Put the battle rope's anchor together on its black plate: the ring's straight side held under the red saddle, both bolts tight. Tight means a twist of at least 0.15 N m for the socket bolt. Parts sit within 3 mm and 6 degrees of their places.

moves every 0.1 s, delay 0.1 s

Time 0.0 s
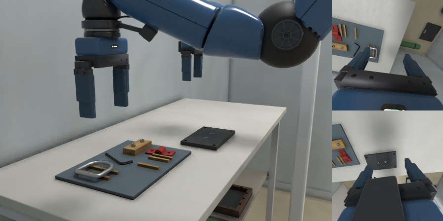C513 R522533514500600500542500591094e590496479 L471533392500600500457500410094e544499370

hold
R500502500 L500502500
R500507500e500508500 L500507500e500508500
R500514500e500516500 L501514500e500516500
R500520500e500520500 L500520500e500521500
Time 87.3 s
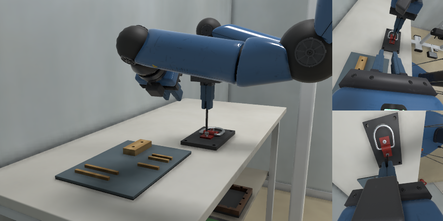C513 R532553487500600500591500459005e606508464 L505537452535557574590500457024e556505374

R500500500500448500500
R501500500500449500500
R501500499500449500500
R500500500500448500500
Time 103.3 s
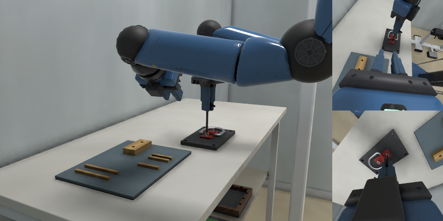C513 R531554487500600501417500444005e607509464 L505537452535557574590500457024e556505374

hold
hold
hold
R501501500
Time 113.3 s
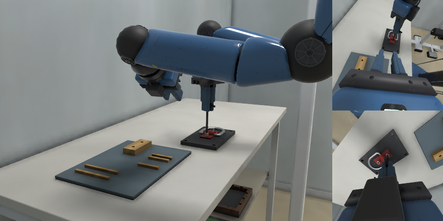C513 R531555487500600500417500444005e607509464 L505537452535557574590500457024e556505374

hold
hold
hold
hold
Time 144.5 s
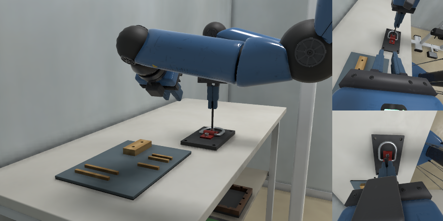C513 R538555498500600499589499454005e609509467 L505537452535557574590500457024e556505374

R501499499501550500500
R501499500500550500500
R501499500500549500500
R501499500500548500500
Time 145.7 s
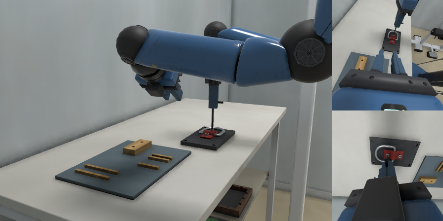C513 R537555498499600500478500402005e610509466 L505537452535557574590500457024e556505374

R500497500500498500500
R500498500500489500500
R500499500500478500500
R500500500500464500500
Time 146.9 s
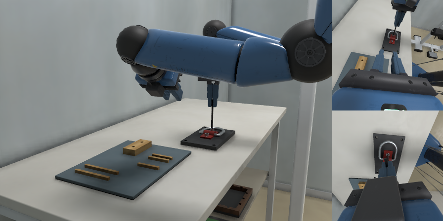C513 R538554498500600499600500498005e609509467 L505537452535557574590500457024e556505374

R500500500500447500500
R500499500500447500500
R501499499500447500500
R500499499500447500500
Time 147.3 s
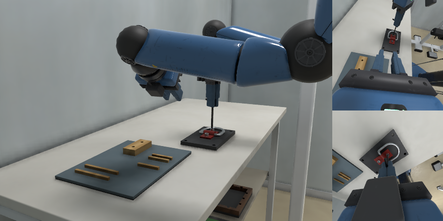C513 R538554499500600499570500572005e609509467 L505537452535557574590500457024e556505374

R500500499500446500500
R500500500500447500500
R500500499500447500500
R500500500500447500500
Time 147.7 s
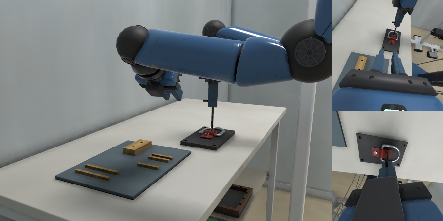C513 R537554499501600500495500600005e609509467 L505537452535557574590500457024e556505374

R500500500500447500500
R501499501500446501500
R501499501500446501500
R501500499501447500500
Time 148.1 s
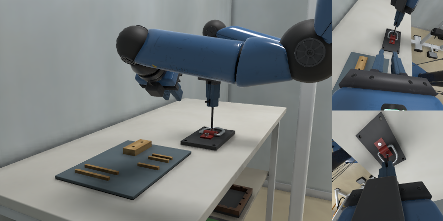C513 R537554499500600500430500571005e609509467 L505537452535557574590500457024e556505374

R501500499501447500500
R500500500500447500500
R500499500500450500500
R500499500500462500500
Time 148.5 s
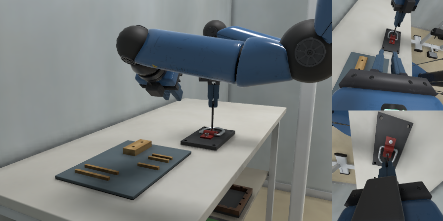C513 R537554499500600501401500489005e609509467 L505537452535557574590500457024e556505374

R500500499500476500500
R500501499500489500500
R500502500500497500500
hold
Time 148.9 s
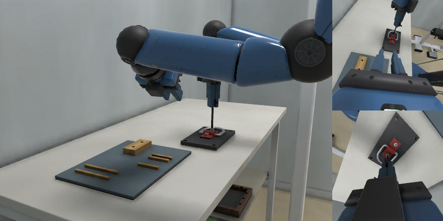C513 R537554498500600501406500467005e609509467 L505537452535557574590500457024e556505374

R500501500
hold
R500501500
hold
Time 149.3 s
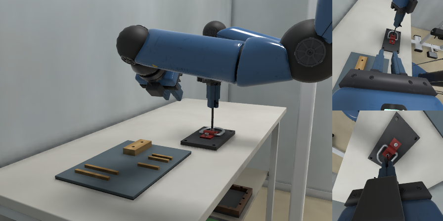C513 R537554498500600501406500467005e609509467 L505537452535557574590500457024e556505374

hold
hold
hold
R500500500
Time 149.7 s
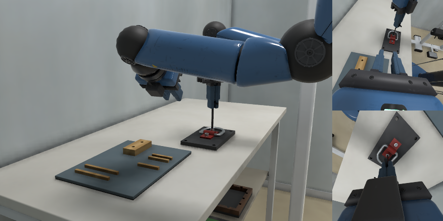C513 R537555498500600500406500467005e610509467 L505537452535557574590500457024e556505374

hold
R500501500
hold
hold
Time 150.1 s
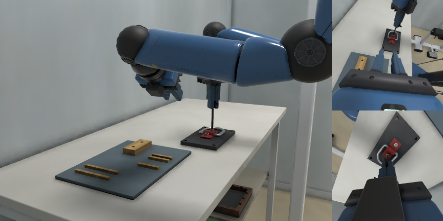C513 R537555498500600500406500467005e610509466 L505537452535557574590500457024e556505374

R500500501500501501500
R501500501500509501500
R500500501500520500500
R500500501500533500500
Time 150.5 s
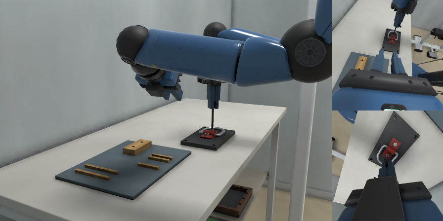C513 R537555499500600500402500482005e610509467 L505537452535557574590500457024e556505374

R500500500501544500500
R500500500501549500500
R500499500500550500500
R500499500500550500500
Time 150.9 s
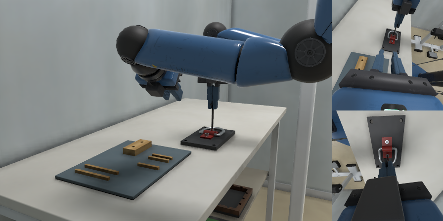C513 R537555499500600500410500543005e610509466 L505537452535557574590500457024e556505374

R500499500500549500500
R500499500500549500500
R500499500500550500500
R500499501500550500500
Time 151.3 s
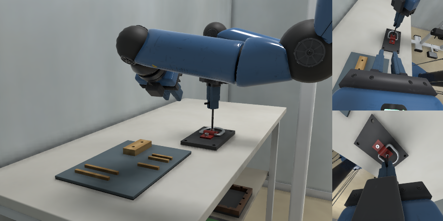C513 R538555499500600500474500597005e610509466 L505537452535557574590500457024e556505374

R499499501500550500500
R500500500500550500500
R499500500501550500500
R499499500500550500500
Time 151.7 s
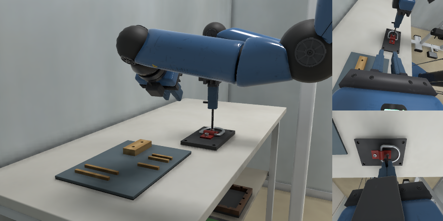C513 R538555499501600500540500592005e610509467 L505537452535557574590500457024e556505374

R500499500500550501500
R500499501500550501500
R500500501500549501500
R500499500501549500500
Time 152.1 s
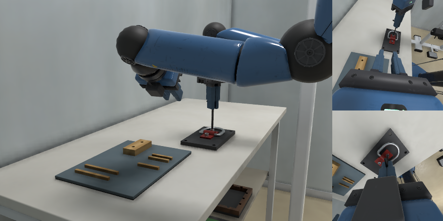C513 R538555499500600499596500529005e610509467 L505537452535557574590500457024e556505374

R500499500501550500500
R501499500500550501500
R501500500500550501500
R500499500500550500500
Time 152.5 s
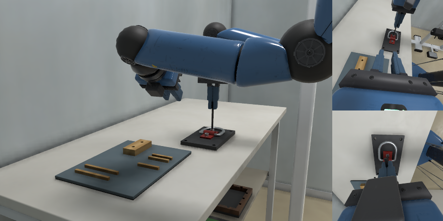C513 R538555498499600499589500454005e610509466 L505537452535557574590500457024e556505374

R500499500500550500500
R500499500500550500500
R500499500500549500500
R500499500500548500500
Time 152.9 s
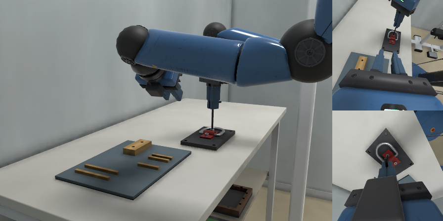C513 R537555498500600499532500405005e610509467 L505537452535557574590500457024e556505374

R500499499501545500500
R500499499501533500500
R501499500500520501500
R501499500500510501500
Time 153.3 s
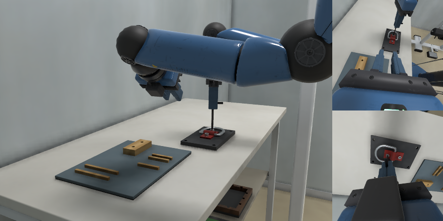C513 R537556498499600500481500402005e610509466 L505537452535557574590500457024e556505374

R500498500500503500500
R500497500
R500496500
R500496500
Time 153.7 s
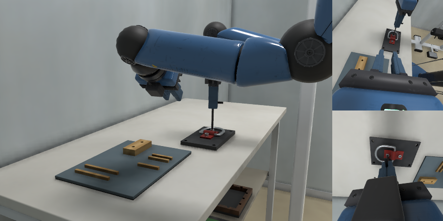C513 R537555498499600500478500402005e610509467 L505537452535557574590500457024e556505374

R500497500500498500500
R501499500500490500500
R501500500500478500500
R500500500500464500500
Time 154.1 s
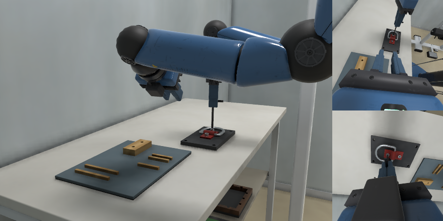C513 R537554498499600500495500400005e610509467 L505537452535557574590500457024e556505374

R500499500500452500500
R500499500500448500500
R500500500500447500500
R500500501500447500500
